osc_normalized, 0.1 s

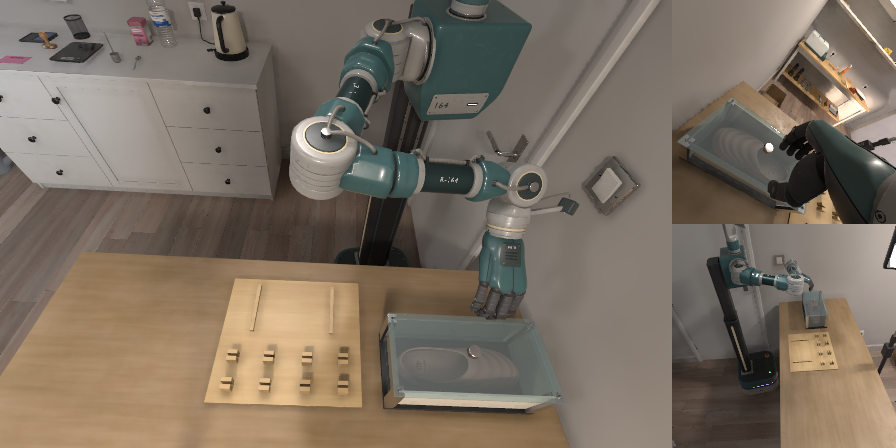R 510 -18 264, 0 -1 -100, 99 -17 0, 47, tips 15 16 124, 21 78 125, 4 77 125, -13 78 122, -27 80 110. Base. Camera 738 -377 802, -62 13 -77, 14 99 5

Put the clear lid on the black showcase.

[-0.004, 0.003, 0.002, 0.000, 0.000, 0.000, 0.01, 0.000, 0.000, 0.000, 0.000, 0.000, 0.000, 0.000, 0.000, 0.000, 0.000, 0.000, 0.000, 0.000, 0.000, 0.000, 0.000, 0.000, 0.000]
